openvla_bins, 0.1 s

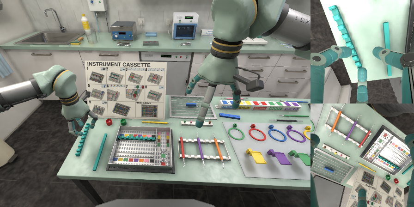R 153 3 415, 0 76 65, -100 0 0, 142, tips 0 -82 147, 71 41 147, -71 41 147. L -306 104 614, 0 76 65, 96 -19 22, 41, tips 0 29 146, 25 -14 146, -24 -14 147. Base. Head 0 40. Camera 565, 0 -76 -65

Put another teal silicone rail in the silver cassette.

128 128 128 128 128 128 255 128 128 128 128 128 128 128 128 128 121 131 131 128 136 134 73 128 128 128 128 128 128 128 128 128 128 128 128 128 128
